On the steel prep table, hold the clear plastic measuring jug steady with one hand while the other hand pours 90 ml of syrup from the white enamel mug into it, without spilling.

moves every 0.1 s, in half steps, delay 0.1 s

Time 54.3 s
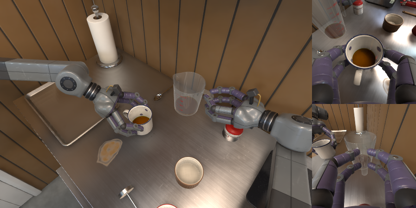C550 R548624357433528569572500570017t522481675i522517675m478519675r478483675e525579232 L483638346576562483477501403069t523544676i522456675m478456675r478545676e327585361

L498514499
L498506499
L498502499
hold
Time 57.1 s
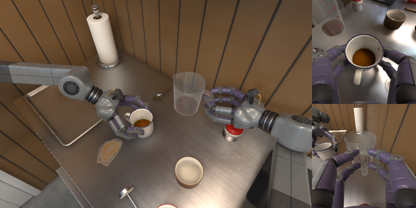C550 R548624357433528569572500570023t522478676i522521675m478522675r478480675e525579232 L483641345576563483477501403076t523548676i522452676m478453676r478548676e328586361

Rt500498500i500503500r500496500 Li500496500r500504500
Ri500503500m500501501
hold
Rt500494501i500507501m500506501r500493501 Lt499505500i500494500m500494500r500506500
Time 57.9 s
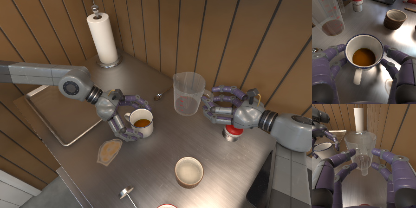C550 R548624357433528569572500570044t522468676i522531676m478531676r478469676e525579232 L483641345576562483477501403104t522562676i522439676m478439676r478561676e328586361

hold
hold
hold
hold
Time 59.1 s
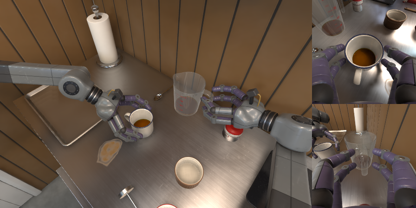C550 R548624357433528569572500570045t522468676i522532676m478532676r478468676e525579232 L483641345576562483477501403105t522562676i522438676m478438676r478562676e328586361

hold
hold
hold
hold
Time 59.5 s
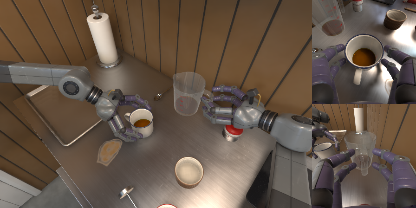C550 R548624357433528569572500570045t522468676i522532676m478532676r478468676e525579232 L483641345576562483477501403105t522562676i522438676m478438676r478562676e328586361

hold
hold
hold
hold
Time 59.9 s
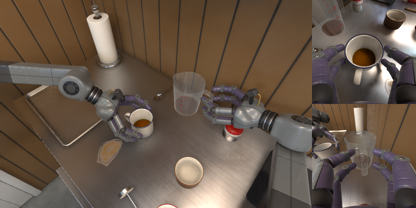C550 R548624357433528569572500570045t522468676i522532676m478532676r478468676e525579232 L483641345576562483477501403105t522562676i522438676m478438676r478562676e328586361

hold
hold
hold
hold
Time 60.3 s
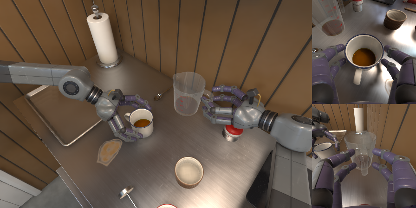C550 R548624357433528569572500570045t522468676i522532676m478532676r478468676e525579232 L483641345576562483477501403105t522562676i522438676m478438676r478562676e328586361

hold
hold
hold
hold
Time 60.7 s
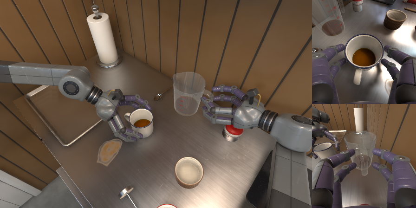C550 R548624357433528569572500570045t522468676i522532676m478532676r478468676e525579232 L483641345576562483477501403105t522562676i522438676m478438676r478562676e328586361

hold
hold
hold
hold
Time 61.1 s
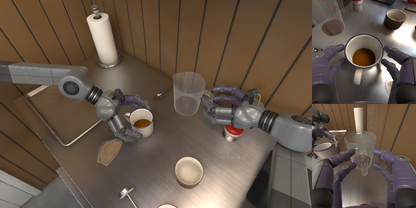C550 R548624357433528569572500570045t522468676i522532676m478532676r478468676e525579232 L483641345576562483477501403105t522562676i522438676m478438676r478562676e328586361

hold
hold
hold
hold
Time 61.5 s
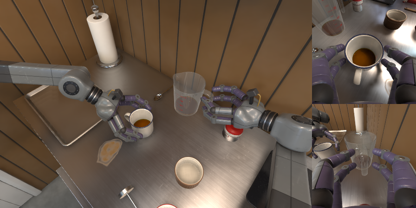C550 R548624357433528569572500570045t522468676i522532676m478532676r478468676e525579232 L483641345576562483477501403105t522562676i522438676m478438676r478562676e328586361

hold
hold
hold
hold
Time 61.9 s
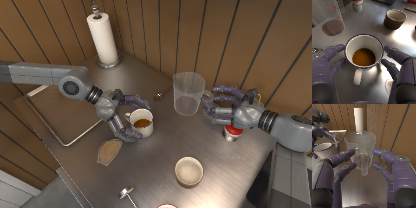C550 R548624357433528569572500570045t522468676i522532676m478532676r478468676e525579232 L483641345576562483477501403105t522562676i522438676m478438676r478562676e328586361

hold
hold
hold
hold
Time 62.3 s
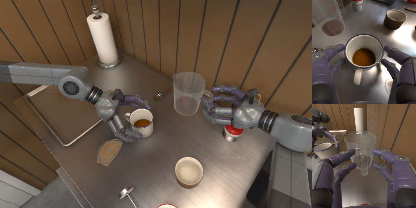C550 R548624357433528569572500570045t522468676i522532676m478532676r478468676e525579232 L483641345576562483477501403105t522562676i522438676m478438676r478562676e328586361

hold
Rt500496500i500505500m500505500r500495500 Lt500504500i500496500m500496500r500504500
Lt500508500i500492500m500492500r500508500
hold
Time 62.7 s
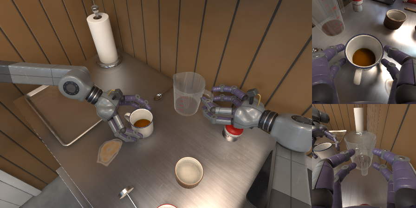C550 R548624357433528569572500570050t522465676i522535676m478535676r478465676e525579232 L483641345576562483477501403109t522565676i522436676m478436676r478564676e328586361

Rm500501500
Rt500499500
Li500499500
hold
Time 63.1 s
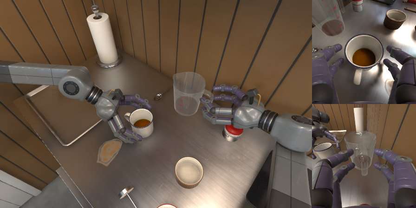C550 R548624357433528569572500570055t522463676i522537676m478537676r478463676e525579232 L483641345576562483477501403120t522570676i522431676m478431676r478569676e328586361

hold
R501500498 Lt500501500i500499500m500499500r500501500
R502498496 L497498501
R506498492 L493496501t500503500i500497500m500496500r500504500
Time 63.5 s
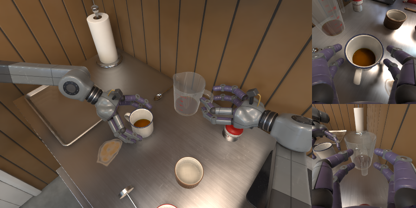C550 R548624357433528569572500570055t522463676i522537676m478537676r478463676e525579232 L483641345576562483477501403122t522571676i522430676m478430676r478570676e328586361

R511496487500502500500 L490492502i500497500
R512494484 L488488503t500505500i500495500m500495500r500505500
R517490479498504499500 L485484504i500495500m500496500r500504500
R521488475498504499500 L482482505t500504500i500495500m500496500r500504500
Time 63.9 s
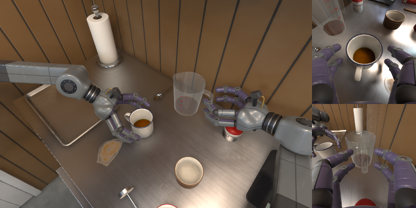C550 R551623354434528570573500569055t522463676i522537676m478537676r478463676e527578228 L481639346576562483477501403130t522575676i522426676m478426676r478574676e325584360

R523486471500504500500 L479478503t500504500i500495500m500495500r500505500
R521488470500504500500 L476474504t500504500
R518486467500504500500 L476470504t500505500i500495500m500494500r500506500
R517486464498504499500 L475468506m500496500r500504500
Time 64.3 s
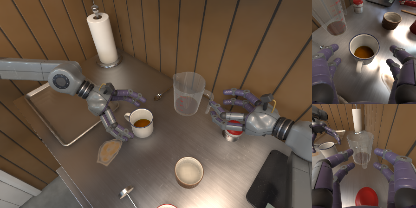C550 R556620347437528572576500566055t522463676i522537676m478537676r478463676e529575220 L475633347576562483477501403143t522581676i522419676m478419676r478581676e319580359

R516484463498506499500 L473468505t500505500i500495500m500495500r500505500
R513482464500506500500t500499500m500501500 L474466503i500496500
R513486464501504498500 L475464506t500503500i500497500m500497500r500503500
R510486465498504499500t500494500i500506500m500506500r500494500 L476464508
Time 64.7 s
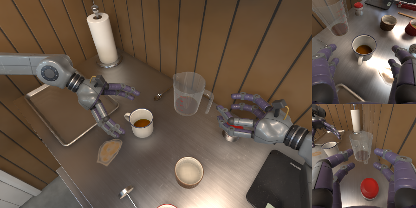C550 R559617339441530575578500562055t522462676i522537676m478537676r478463676e531572210 L469625348576563483477502403151t522587676i522413676m478413676r478587676e313575356

R507486468498506499500t500492500i500508500m500508500r500492500 L479462507
R501488470500506500500t500495500i500506500m500505500r500494500 L479462503
R499488470500504500500t500490500i500511500m500511500r500489500 L477464502
R498488472500504500500t500495500i500506500m500506500r500494500 L478464500
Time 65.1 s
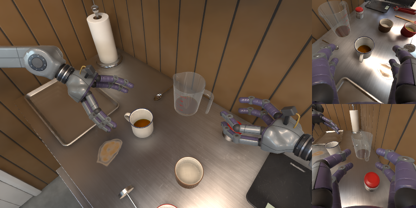C550 R560614333444530577581500559069t522456676i522544676m478544676r478456676e532569200 L465618349576563483477501403151t522587676i522413676m478412676r478588676e308570354

R497490474t500488500i500512500m500512500r500488500 L481466502
R495492478498502499500t500496500i500504500m500505500r500496500 L485470504
R494492484498502499500t500490500i500511500m500511500r500489500 L488476503
R495494487500502500500t500496500i500505500m500505500r500495500 L489482504
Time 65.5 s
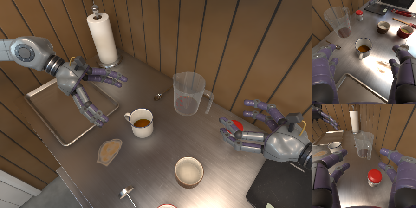C550 R559612327446531578582500557092t522444676i522555676m478555676r478445676e531568192 L460610350576563483477502403151t522587676i522413676m478412676r478588676e304566352

R496496489t500489500i500512500m500512500r500488500 L494488504
Rt500485500i500517500m500517500r500483500 L497492501
Rt500477500i500523500m500523500r500477500
R500500500t500480500i500521500m500520500r500479500
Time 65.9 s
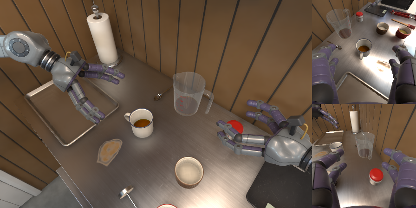C550 R559611326447531579583500556130t522425676i522575676m478575677r478425676e531567190 L460608350576562483477501403151t522587676i522413676m478412676r478588676e304565351

hold
Rt500498501m500505500
Rt500498500
hold
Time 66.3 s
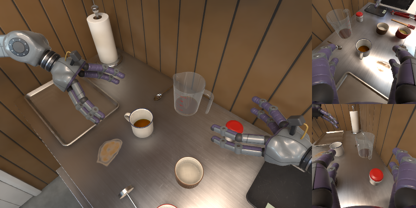C550 R559611326446531579583500556151t522414677i522588676m478588676r478412676e531567190 L460608350576562483477501403151t522587676i522413676m478412676r478588676e304565351

hold
hold
hold
hold
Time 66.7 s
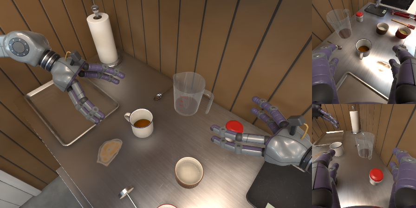C550 R559611326446531579583500556151t522412676i522588676m478588676r478412676e531567190 L460608350576562483477501403151t522587676i522413676m478412676r478588676e304565351

hold
hold
hold
hold
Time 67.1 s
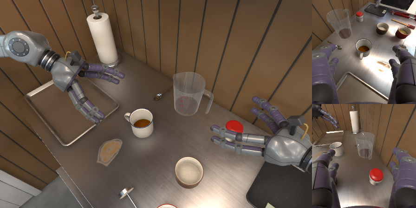C550 R559611326446531579583500556151t522412676i522588676m478588676r478412676e531567190 L460608350576562483477501403151t522587676i522413676m478412676r478588676e304565351

hold
hold
hold
hold
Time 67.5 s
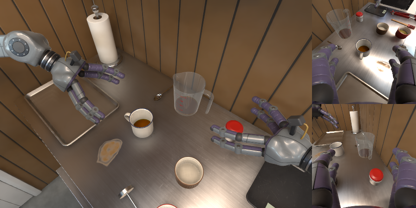C550 R559611326446531579583500556151t522412676i522588676m478588676r478412676e531567190 L460608350576562483477501403151t522587676i522413676m478412676r478588676e304565351

hold
hold
hold
hold
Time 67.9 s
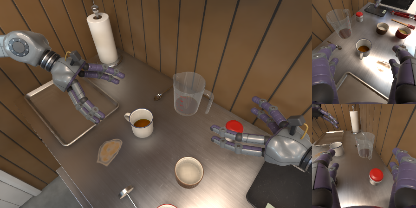C550 R559611326446531579583500556151t522412676i522588676m478588676r478412676e531567190 L460608350576562483477501403151t522587676i522413676m478412676r478588676e304565351

done
